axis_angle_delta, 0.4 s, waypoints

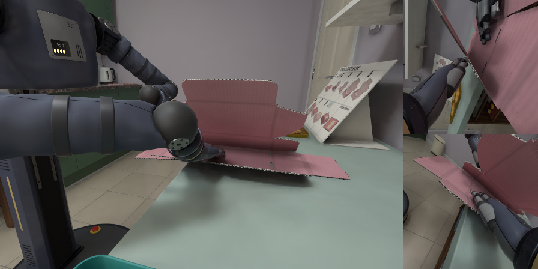R 518 -87 769, 3 19 -98, 5 98 19, 28, tips 52 105 75, 27 143 97, 4 154 101, -18 145 97, -40 122 85. L 482 141 814, 42 42 -80, -89 36 -28, 27, tips 47 -106 74, 27 -143 97, 4 -154 102, -17 -145 97, -40 -123 85. Base. Camera 633 -507 1011, -22 94 -27, 97 23 1

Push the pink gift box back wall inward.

right position: -0.2 -0.5 -1.7; rotation: -0.96 0.29 0.03 5.2; gripper: 1.3; thumb: -0.1 0.0 -0.1; index: 0.0 -0.2 0.3; middle: -0.1 -2.9 2.2; ring: 0.0 0.0 0.0; little: 0.0 0.0 0.1
left position: 0.4 0.7 -0.1; rotation: -0.91 -0.05 -0.41 3.7; gripper: 2.8; thumb: 0.2 0.0 0.0; index: 0.0 -0.1 -0.1; middle: 0.0 0.0 0.0; ring: 0.0 0.1 0.1; little: 0.0 0.0 0.0
